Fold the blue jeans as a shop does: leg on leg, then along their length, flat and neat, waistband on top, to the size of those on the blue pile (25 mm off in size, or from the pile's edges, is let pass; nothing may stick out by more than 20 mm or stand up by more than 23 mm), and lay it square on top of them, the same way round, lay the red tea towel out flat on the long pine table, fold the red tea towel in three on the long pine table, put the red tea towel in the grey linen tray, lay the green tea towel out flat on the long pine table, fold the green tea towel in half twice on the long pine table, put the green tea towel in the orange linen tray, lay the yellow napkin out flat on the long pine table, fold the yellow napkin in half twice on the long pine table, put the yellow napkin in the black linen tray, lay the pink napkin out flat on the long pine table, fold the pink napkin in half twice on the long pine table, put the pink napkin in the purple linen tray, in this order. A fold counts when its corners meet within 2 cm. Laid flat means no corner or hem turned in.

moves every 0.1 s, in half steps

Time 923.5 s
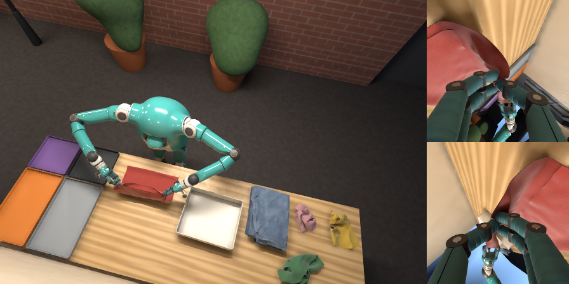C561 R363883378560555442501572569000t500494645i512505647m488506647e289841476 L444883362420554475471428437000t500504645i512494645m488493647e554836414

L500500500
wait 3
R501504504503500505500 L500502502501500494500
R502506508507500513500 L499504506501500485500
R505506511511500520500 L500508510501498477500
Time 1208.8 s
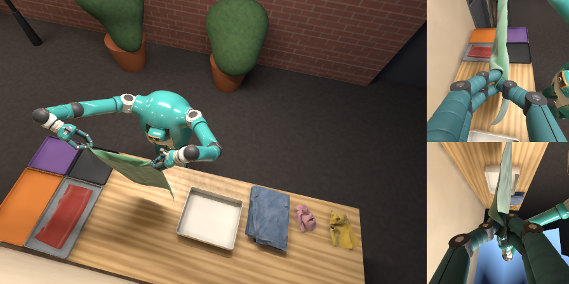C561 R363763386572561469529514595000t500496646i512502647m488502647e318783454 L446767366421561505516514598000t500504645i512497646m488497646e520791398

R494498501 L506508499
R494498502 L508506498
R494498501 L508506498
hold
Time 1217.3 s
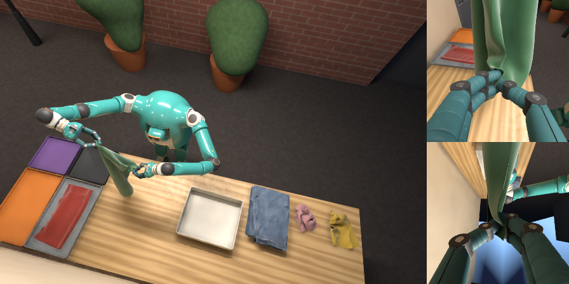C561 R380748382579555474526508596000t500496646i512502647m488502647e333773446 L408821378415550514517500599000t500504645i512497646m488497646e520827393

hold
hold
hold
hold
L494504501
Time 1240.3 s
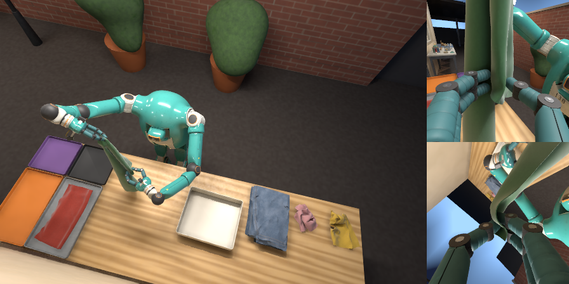C561 R384748389579557478475562574000t500496645i512501647m488503647e332775445 L401823377426503567567500574021t500519645i512482647m488481646e490846391

Lt500495500i500505500m500504500
Lt500495500i500505500m500504500
Lt500495500i500506500m500504500
Lt500495500i500506500m500504500
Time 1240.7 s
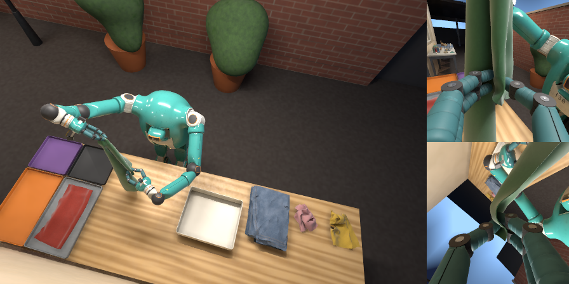C561 R384748389579557478475562574000t500496645i512501647m488503647e332775445 L401823377426503567567500574010t500513645i512488647m488485646e490846391

Lt500495500i500506499m500504500
Lt500495500i500506499m500504500
Lt500495500i500505500m500504500
Lt500495500i500504500m500504500
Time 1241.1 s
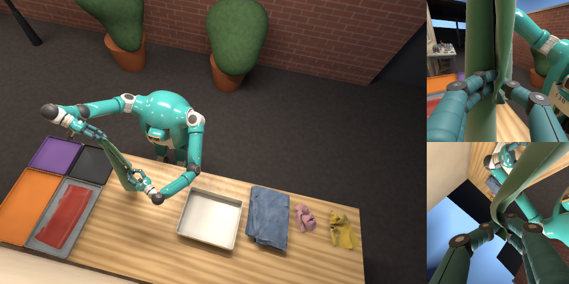C561 R384748389579557478475562574000t500496645i512501647m488503647e332775445 L401823377426503567567500574000t500508646i512493647m488490646e490846391

Lt500495500i500505500m500504500
Lt500494499i500506499m500505500
Lt500494499i500507499m500505500
Lt500498499i500503499m500506500
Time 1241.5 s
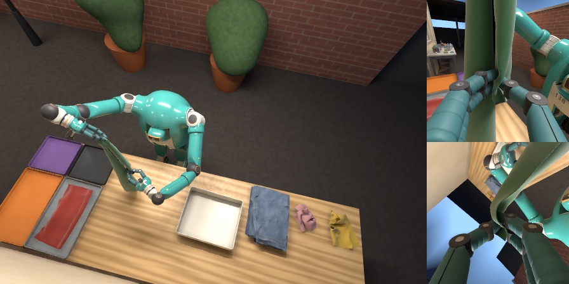C561 R384748389579557478475562574000t500496645i512501647m488503647e332775445 L401823377426503567567500574000t500507647i512493648m488492648e490846391

Lm500507499
Li500503498m500508499
Lt500487494i500510495m500508496
Lt500477488i500517492m500514492
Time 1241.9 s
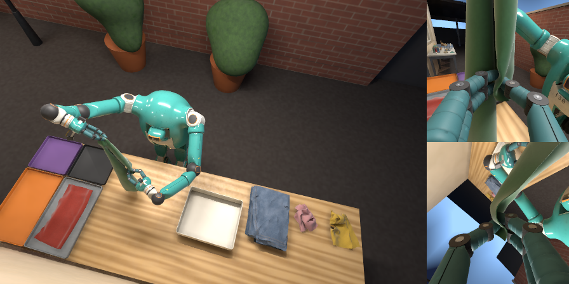C561 R384748389579557478475562574000t500496645i512501647m488503647e332775445 L401823377426503567567500574000t500508647i512494647m488494648e490846391

Lt500469481i500524487m500521487
hold
hold
hold
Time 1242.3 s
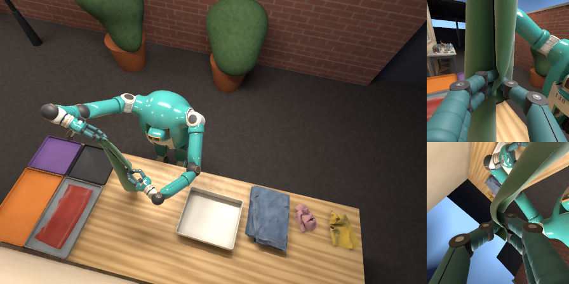C561 R384748389579557478475562574000t500496645i512501647m488503647e332775445 L401823377426503567567500574000t500506646i512495647m488494647e490846391

hold
hold
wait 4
R498500499502502500500 L510494499500498498500
R495500497506506499500 L520486499497494497500
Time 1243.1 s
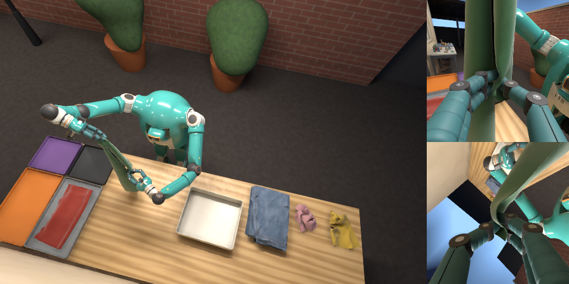C561 R384748389579557478476561575000t500496645i512501647m488503647e332775445 L402822377425504566566500575000t500506646i512495647m488494647e491846391

R493502496510510497500 L536478495497490495500
R488502495512512497500 L550472493496486493500
R483504492515514494500 L559464495493482489500
R482506492519516493500 L564456498493480487500
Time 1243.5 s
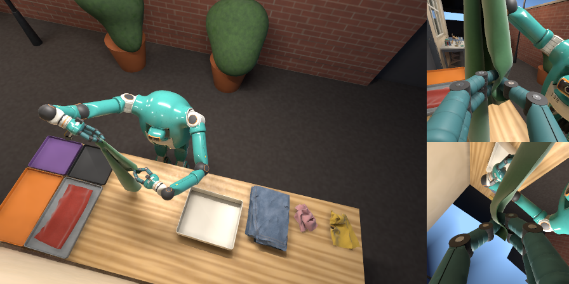C561 R381749387579557476486554583000t500496645i512501647m488503647e331775446 L413815376419512557557500582000t500506646i512495647m488494647e503843391

R480510493519518495500 L565450496493478487500
R480510495519518495500 L563448494493478487500
R480512495521518495500 L556446494491480488500
R482514494519518495500 L548446494491480488500
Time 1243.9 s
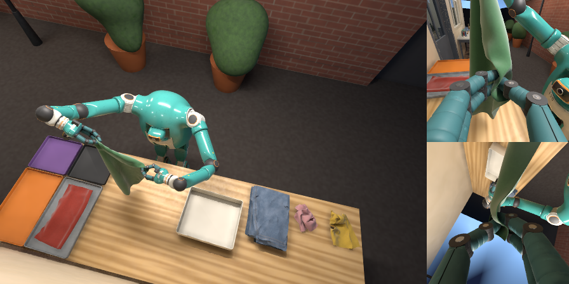C561 R377751386578558475500541591000t500496645i512502647m488503647e329776447 L426804374412524542543500590000t500506646i512495647m488495647e518835393

R482514494515518496500 L541442491488482487500
R483514496512516497500 L537436490485482483500
R481516499510516498500 L535434493485482481500
R481520499510516499500 L534432495485484481500
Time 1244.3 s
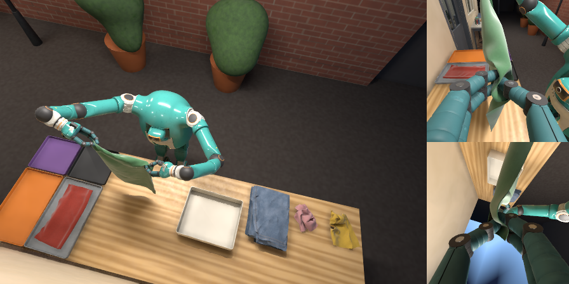C561 R373755385575558470512532594000t500496645i512502647m488503647e325778449 L434791372412538526531505595000t500506646i512495647m488495647e525821395

R481522499508516500500 L533432491483484482500
R482522501508516500500 L531430486483484482500
R484526500510516499500 L528430487485484481500
R484526502510514498500 L522428490485484481500
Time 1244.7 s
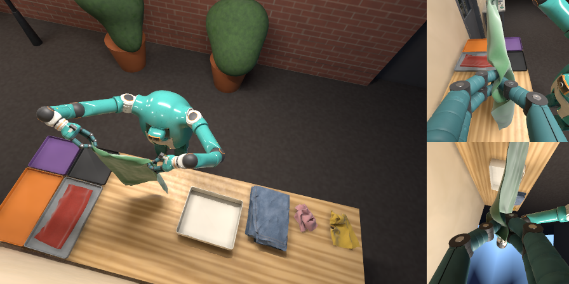C561 R369760385572561466523526594000t500496645i512502647m488503647e320781453 L441776369416553511521513597000t500506646i512495647m488495647e525804396

R485526504508514498500 L514432492485484483500
R487520505506512499500 L509440496486486487500
R490514502506508500500 L504456499489490490500
R494508502504506501500 L501472498494494493500
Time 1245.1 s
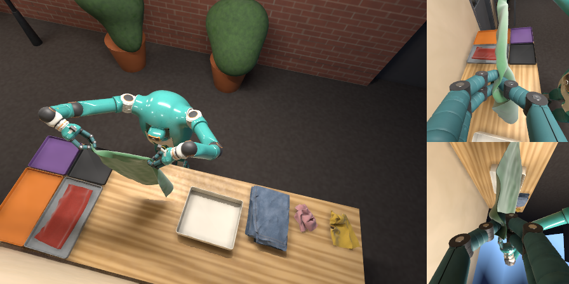C561 R366764386569562463531521593000t500497645i512502647m488503647e316784456 L442764368421561499514520597000t500506646i512495647m488495647e521791398

R498504500t500525484
L500496500
hold
hold
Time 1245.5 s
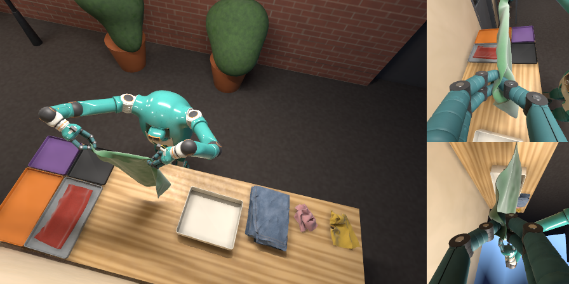C561 R366764386569562462532521592000t500497645i512502647m488503647e316784457 L442763368421561498513520597000t500506646i512495647m488495647e519789399

hold
hold
L500500498
hold
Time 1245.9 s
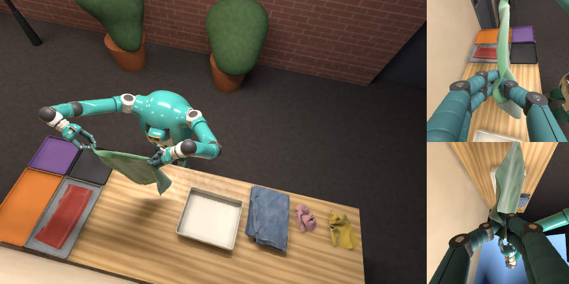C561 R366764386569562462532521592000t500497645i512502647m488503647e316784457 L442764368421561498513520597000t500506646i512495647m488495647e519789399

L501500498
hold
hold
hold
